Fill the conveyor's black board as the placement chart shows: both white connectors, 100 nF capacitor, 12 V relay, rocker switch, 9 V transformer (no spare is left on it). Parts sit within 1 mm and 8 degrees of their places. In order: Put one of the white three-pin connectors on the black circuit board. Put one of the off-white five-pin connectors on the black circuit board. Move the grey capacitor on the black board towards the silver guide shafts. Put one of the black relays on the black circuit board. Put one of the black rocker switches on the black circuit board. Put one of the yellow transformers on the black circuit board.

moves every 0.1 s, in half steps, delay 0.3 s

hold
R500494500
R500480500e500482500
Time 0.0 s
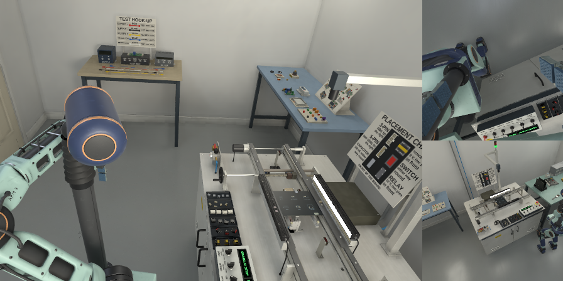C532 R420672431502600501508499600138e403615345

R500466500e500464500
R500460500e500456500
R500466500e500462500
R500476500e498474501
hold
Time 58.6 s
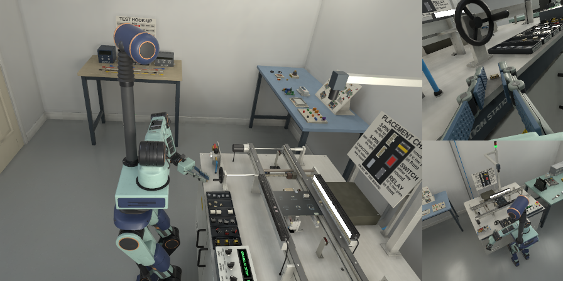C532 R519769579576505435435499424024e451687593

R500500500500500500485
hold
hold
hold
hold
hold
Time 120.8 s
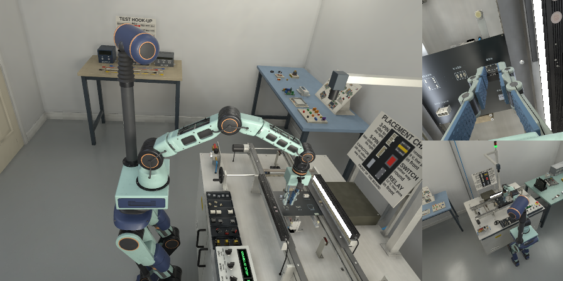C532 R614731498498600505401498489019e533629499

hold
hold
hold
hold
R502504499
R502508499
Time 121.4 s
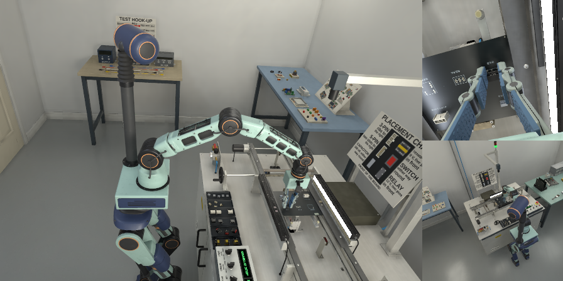C532 R615733498498600505401499489019e533630500

R503510501
R503508501
R503506501
R502506499
R500500500
hold
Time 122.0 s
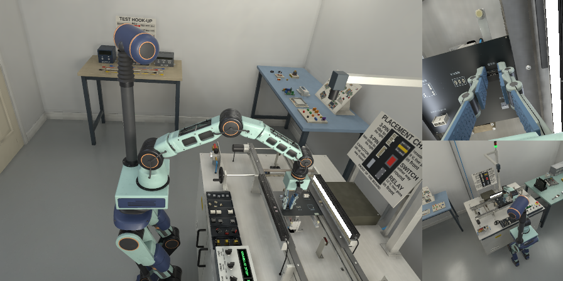C532 R615735498498600505401499489019e534632500

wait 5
R501502502
hold
hold
R499502504
hold
R499502504
hold
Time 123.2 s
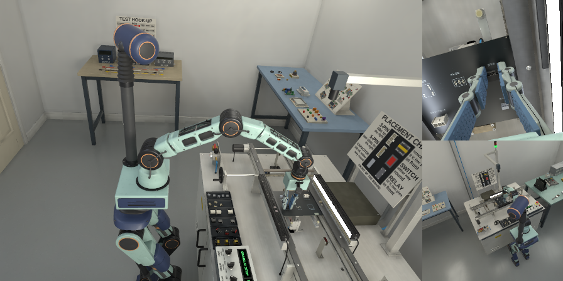C532 R615735498498600505401499489019e534631500

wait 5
R499502503
hold
R499502504
hold
R499502503
hold
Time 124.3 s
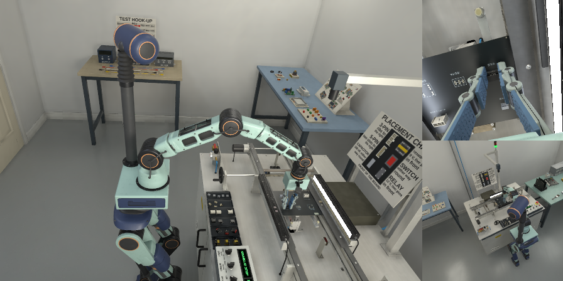C532 R615735498499600504401499489019e534631500

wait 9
R497502503
hold
hold
hold
hold
hold
hold
hold
R498502505
hold
R500502506
R502502506
R503502503
hold
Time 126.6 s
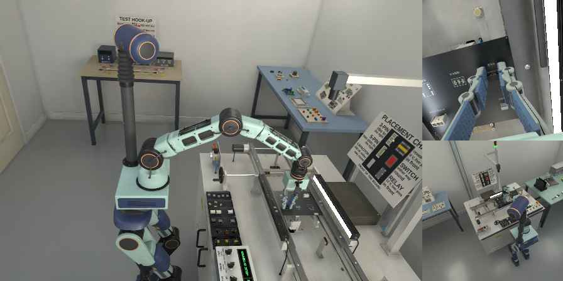C532 R615735499499600504401499489019e534631500

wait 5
R501504504
hold
R499504504
hold
R499502504
hold
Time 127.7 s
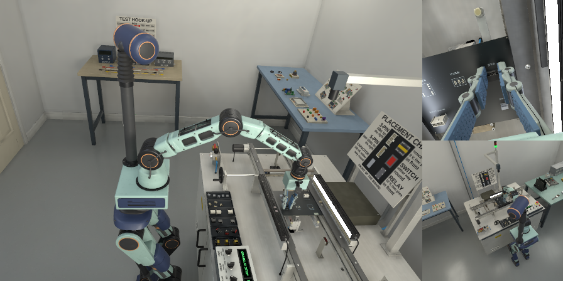C532 R615735499498600505401499489019e534631500

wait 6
R498502507
R500502506
hold
R502502506
hold
hold
hold
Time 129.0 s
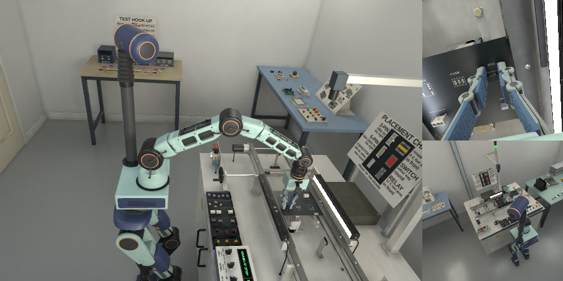C532 R615735499499600504401499489019e534631500

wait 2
R503504508
hold
R501504508
hold
R499504509
R498504507
hold
R499504504
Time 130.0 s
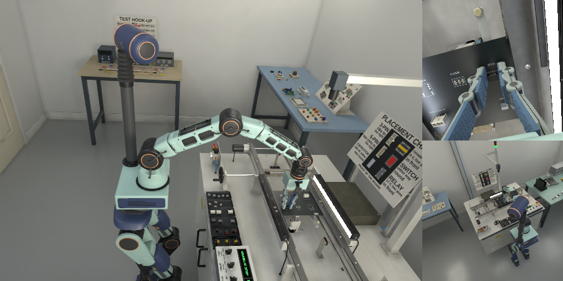C532 R615735499499600504401499489019e534631500

hold
R500504506
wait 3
R498504507
hold
R499502509
hold
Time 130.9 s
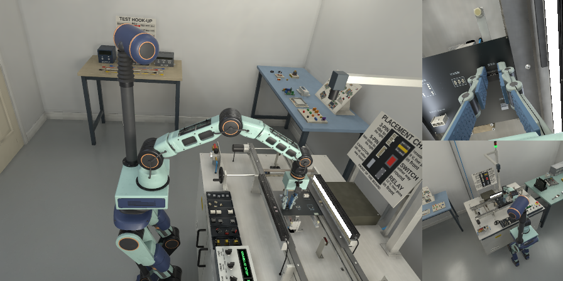C532 R615735499499600504401499489019e534631500

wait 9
R499502511
R497502510
hold
hold
hold
R499502509
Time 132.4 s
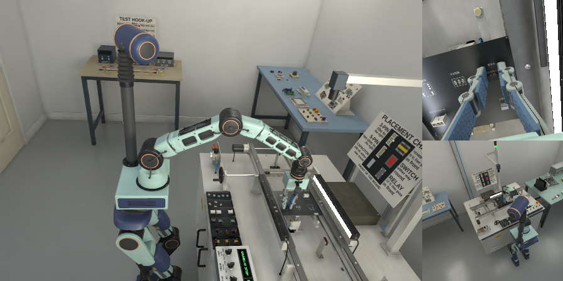C532 R615735499499600504401499489019e534630500

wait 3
R497502510
R497504510
R498504511
R500504513
R502504512
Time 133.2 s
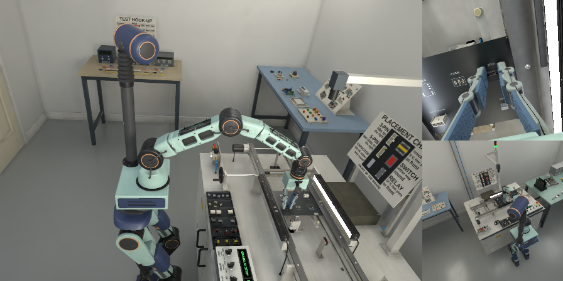C532 R615735499499600504401499489019e534630500

R501504510
R501504508
hold
R499504509
hold
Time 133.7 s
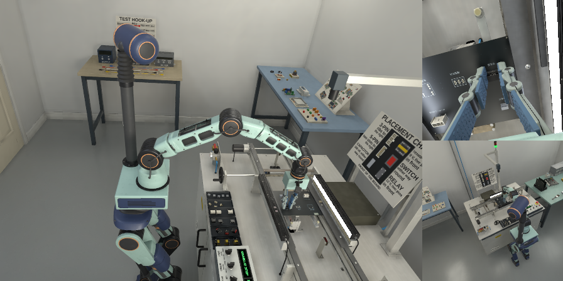C532 R615735499499600504401499489019e534631500

hold
R498504507
hold
R498504505
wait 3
R499504503
hold
hold
R499506503
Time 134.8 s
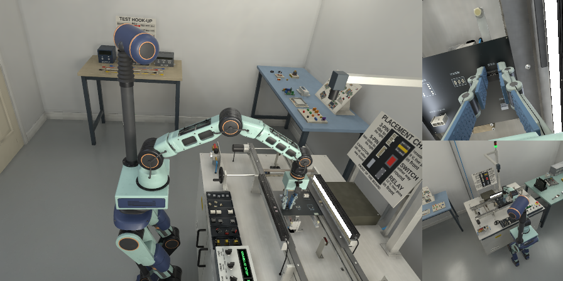C532 R615735499499600504401499489019e534631500

hold
hold
R500500500500500500500
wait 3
R500500500500500500514
R500500500500500500509
hold
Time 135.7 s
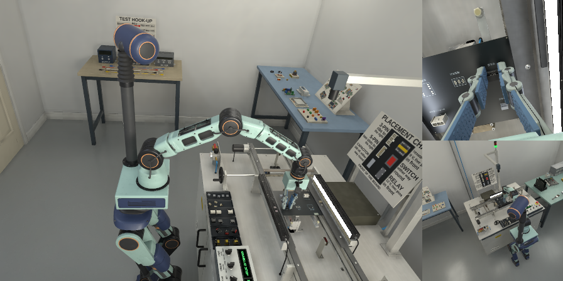C532 R615735499499600505401499489019e534631500

hold
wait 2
R500492500
R498482501
R493462498501500502500
R485444494501502502500
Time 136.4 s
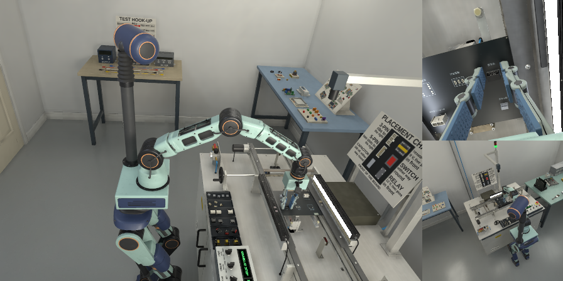C532 R615735499499600505401499489028e533630500

R471428489503516501500
R452422483505534502500
R447432480506554504500
R448448484508568506504
R450464485511574507500
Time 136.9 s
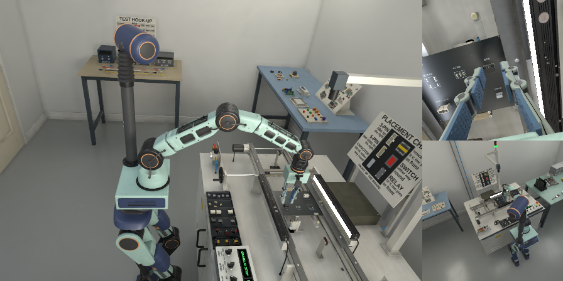C532 R610721497499600506400499497028e526619499

R449474482510576509500
R447488480511576513500
R447502482511574513500
R447518480512574515500
R443532482512574515500
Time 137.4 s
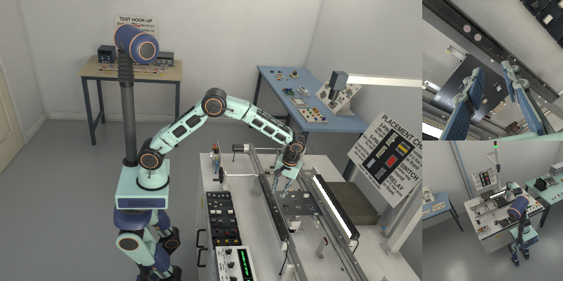C532 R597710493500599514416493553032e515609498

R445546481510574518500
R447556480511572519504
R447566480509572520500e509506497
R447570482509572520500e516512497
R448572484510572522500
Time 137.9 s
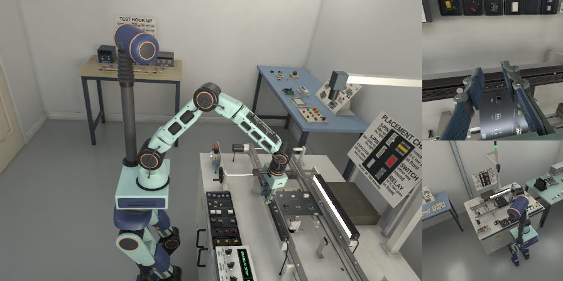C532 R581716488501597524473477593032e509604496

R449568482510572524500
R449558480509570526500
R449550480509570526500
R451542481509570526500
R456536482510568528500
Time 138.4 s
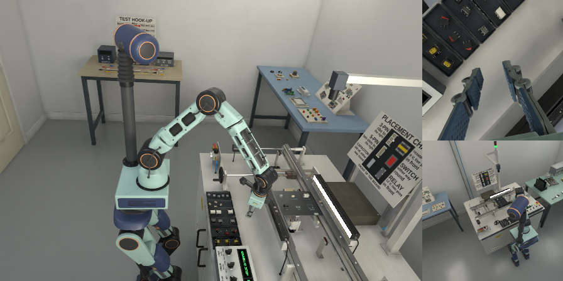C532 R567735484501594533543470585036e513608494

R458532483511568532500
R461528484509566533500
R459530485507554527500
R460534488505540521500
R472540497504524511500
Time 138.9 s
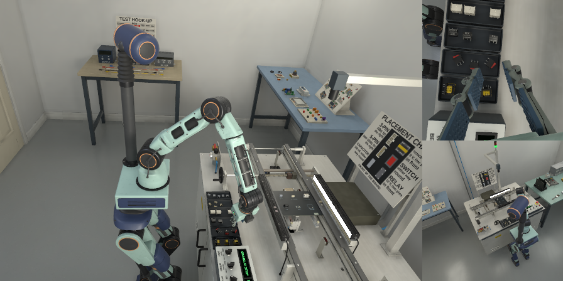C532 R554747478500591542595486528036e519614487

R484540508501508504500
R491530511
R497520510
R499510504
hold
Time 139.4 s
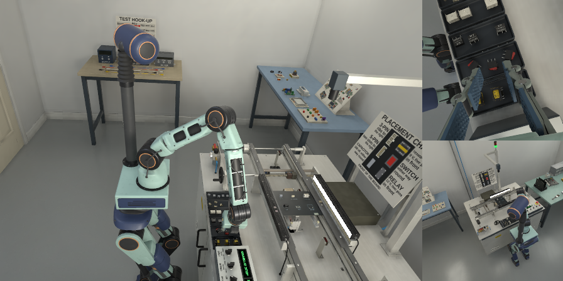C532 R546756477500589546600498502036e523619484

hold
R501512504500500500495
R503524508500502500492e514516504
R503522508
R500514506
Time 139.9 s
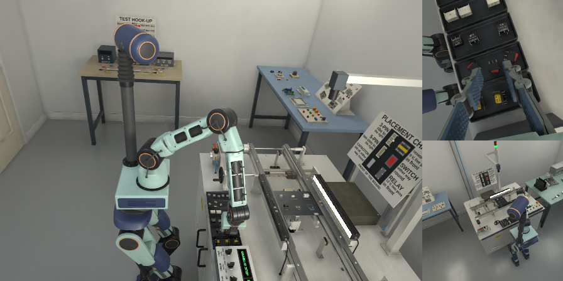C532 R546758479500589546600498503036e524621483

hold
R500502500
hold
hold
hold
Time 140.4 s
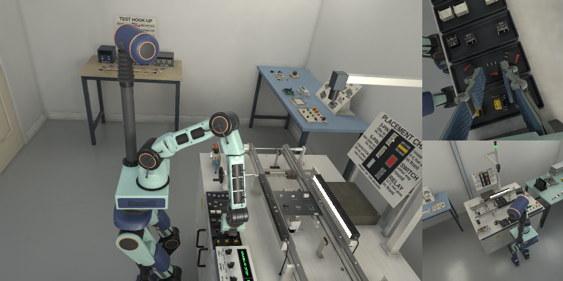C532 R546763480500589546600498502028e526624484

R501502502
R501504504
R502506506
R500508506
R499506504
R499504503
hold
